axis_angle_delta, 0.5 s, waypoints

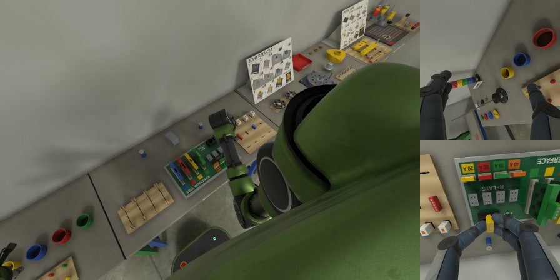R 467 -401 139, 18 8 -98, -2 100 8, 5, tips 0 -12 144, 12 11 146, -12 10 147. L 473 511 248, 63 47 -62, -50 -37 -78, 126, tips 0 75 145, 12 -74 147, -12 -74 147. Base. Head -37 57. Camera 89 -42 927, 43 -33 -84, -60 -80 0

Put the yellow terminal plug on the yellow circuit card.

right position: 0.4 16.0 1.9; rotation: 0.96 0.12 0.25 1.5; gripper: 0.0; thumb: 0.0 2.5 -1.4; index: 0.0 -2.0 -1.0; middle: 0.0 -2.4 -1.2
base: 0.0 0.0 0.0
head: 0.1 0.0
